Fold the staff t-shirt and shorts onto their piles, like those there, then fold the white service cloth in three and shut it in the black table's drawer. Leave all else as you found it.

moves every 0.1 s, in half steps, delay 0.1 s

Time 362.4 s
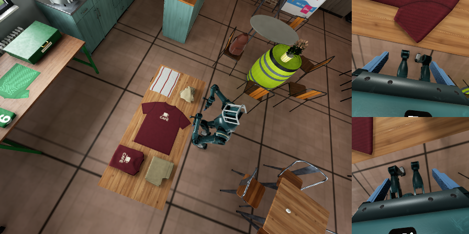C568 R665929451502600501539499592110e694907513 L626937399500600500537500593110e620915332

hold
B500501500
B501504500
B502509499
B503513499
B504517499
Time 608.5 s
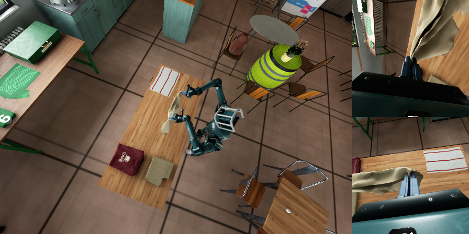C568 R566847450438574527531491595003e663824477 L535849377438574525569567473004e595809292

R449492524506496506500 L445496519505500508500e483510527
R449494524506496506500 L443496518503502507500e483512527
R449496524506498506500 L442498520502500508500
R447496523506498506500 L444498521504500509500
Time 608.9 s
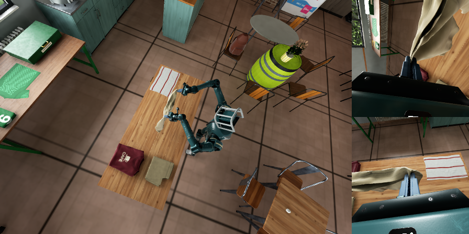C568 R555846455435570528529489595003e657825474 L522848381434570527565571474004e591812298

R447498523504498505500 L446498522505500508500
R449498524503498507500 L445498519505500508500
R447498523505500508500 L446498522502500508500
R447498523505500508500 L446498522502500508500e489516540
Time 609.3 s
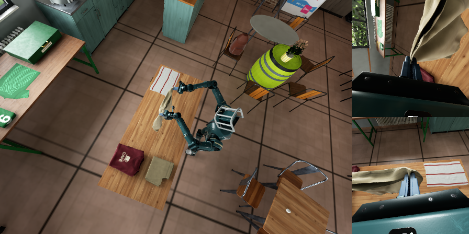C568 R543846460432567529528487595003e651827471 L510848386431566528561575476004e587816305

R447500523505500508500 L446500522504500509500
R447500523504500509500 L445500519504500509500
R447502521504500509500 L445502519504500509500
R448502522504500509500 L445504519505500508500
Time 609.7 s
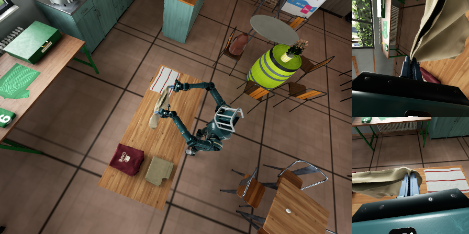C568 R531846466428563531529486595003e643830466 L498848390427562529557579477004e584821314

R454504520503500507500 L452504519503500507500
R462502519503500507500 L460502515503500507500
R473500513 L472498511503500507500
R481498507502500504500 L481498507
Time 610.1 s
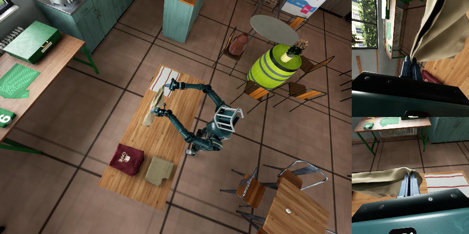C568 R521847470425558532529486595003e636833460 L487849395424557531553582479004e581828324

R492500502 L490498505
hold
hold
R500498500
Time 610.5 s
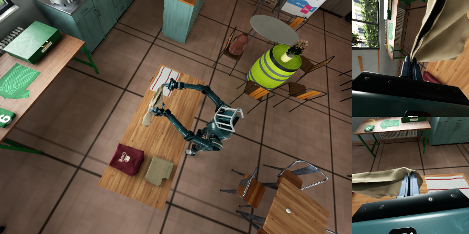C568 R518847471424557532529485594003e634834458 L484849396423556531552583479004e581830327

hold
hold
hold
hold
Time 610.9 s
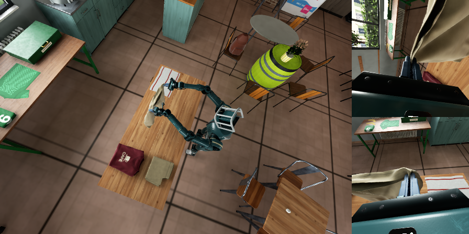C568 R518847471424557532529485594003e634834458 L485849396423556531552583479004e581830327

hold
hold
hold
hold
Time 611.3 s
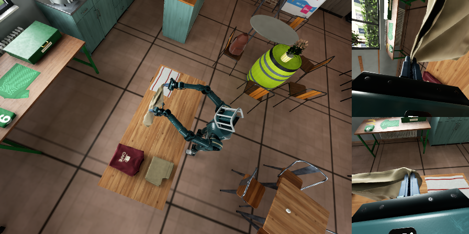C568 R518847471424557532529485594003e634834458 L485849396423556531552583479004e581830327

hold
hold
R500506500 L500506500
R501514498 L500514500
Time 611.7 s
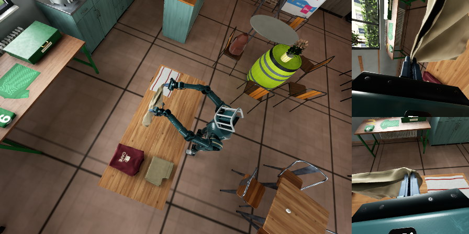C568 R518847471424557532529485594003e634834458 L485849396423556531552583479004e581830327

R503524499 L498522499
R503532499 L497528498
R504542500498500499500 L497540498498500499500e497506498
R508548498 L498546496
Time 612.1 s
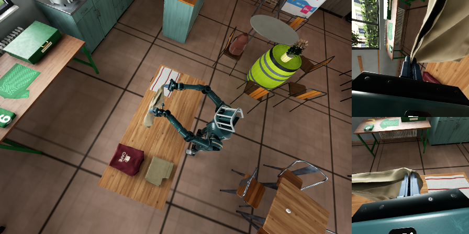C568 R519852471424557532530485594003e635836460 L484854395423556531552583479004e580832326

R509548496499500497500 L501546498499500497500
R509544496499500497500 L502542497
R513542494499500494500 L507542497
R518542495497500493500 L510540495498500499500
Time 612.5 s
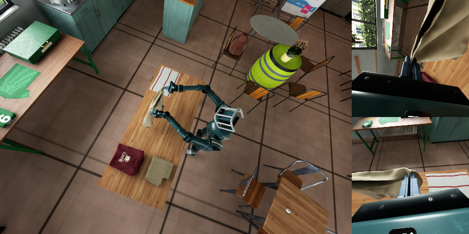C568 R520863470425559532529486595003e637839464 L484864395424558531553582479004e579834325

R523540491497500493500e512502515 L519540493499500497500
R525540490499500494500e515500517 L523540491499500497500
R529536488499500494500 L526538488499500497500e495502471
R531536489497500493500 L530534486e493502470
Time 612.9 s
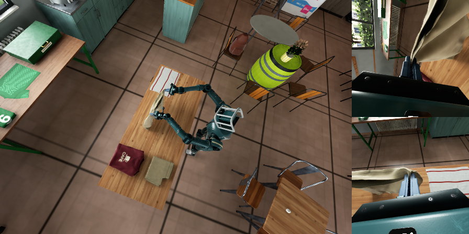C568 R525872469428562531529486595003e639841467 L488873394425559531555581478004e578834320

R534536488497500493500 L535536486499500497500e495504466
R536536488497500493500 L537534486e495504466
R536536485497500493500 L538536484498500499500e495506466
R537536483497500493500 L540536483497500498500
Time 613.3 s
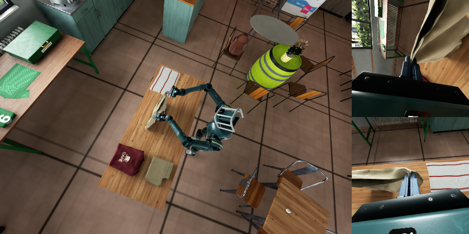C568 R532880466431566530528487595003e643842471 L495881391426560530556580478004e577835313

R538536484497500493500 L540538483498500496500
R540536485497500493500 L541538481
R538536484499500494500 L542538482499500497500
R537536483499500494500 L541536484
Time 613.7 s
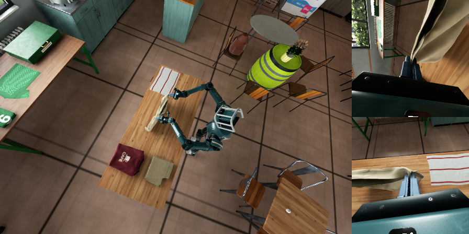C568 R539887463434570528528488595003e648843475 L502888388427562530557579477004e577835306

R538536484497500493500 L538536484499500497500
R537536486497500493500 L538536484499500497500e501500487
R535536486498500492500 L536536485e501502487
R535536486498500492500 L535534486499500497500e499510483
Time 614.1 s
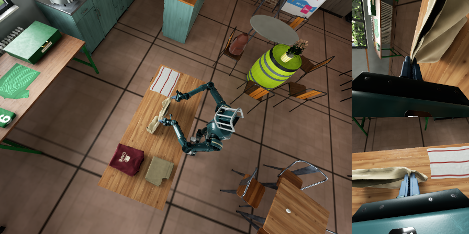C568 R548896459437573527527488595003e651845478 L512897384428563529559577476004e577836301

R533536485497500493500 L533538485498500496500e495524482
R533538485497500493500 L533538485e494532480
R533538485497500493500 L533538485e496528481
R532536487497500493500 L532536487499500497500e497520486
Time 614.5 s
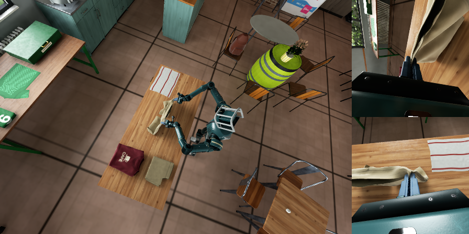C568 R556904456442577525527489596003e653847480 L519905380429565529560576476004e576841297

R534534488497500493500 L532534487
R535536486498500492500 L533536485499500497500
R533536485498500492500 L533536485498500496500
R532536487497500493500 L532536487
